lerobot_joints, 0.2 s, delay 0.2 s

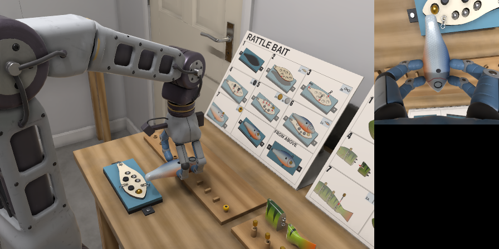R joints -21 -8 123 0 65 -65, 633 119 60, 0 0 -100, 8 100 0, 46, tips 18 -31 132, 18 31 131, -18 30 131, -18 -30 131. Torso joints 175. Camera 292 -506 589, 43 75 -50, 87 -49 0
{"j1.pos": -20.7, "j2.pos": -8.4, "j3.pos": 123.0, "j4.pos": 0.1, "j5.pos": 65.3, "j6.pos": -64.7, "grip.pos": 37, "thumb_x.pos": 18.5, "thumb_y.pos": -31.3, "thumb_z.pos": 131.8, "index_x.pos": 18.4, "index_y.pos": 30.9, "index_z.pos": 131.0, "middle_x.pos": -18.4, "middle_y.pos": 29.6, "middle_z.pos": 130.6, "ring_x.pos": -18.4, "ring_y.pos": -30.2, "ring_z.pos": 130.9, "t1.pos": 175.3}

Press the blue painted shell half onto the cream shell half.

{"j1.pos": -23.5, "j2.pos": -10.7, "j3.pos": 125.1, "j4.pos": 0.3, "j5.pos": 65.6, "j6.pos": -45.0, "grip.pos": 25, "thumb_x.pos": 18.4, "thumb_y.pos": -28.4, "thumb_z.pos": 130.7, "index_x.pos": 18.4, "index_y.pos": 25.2, "index_z.pos": 129.0, "middle_x.pos": -18.4, "middle_y.pos": 22.9, "middle_z.pos": 128.6, "ring_x.pos": -18.4, "ring_y.pos": -23.8, "ring_z.pos": 128.7, "t1.pos": 175.3}
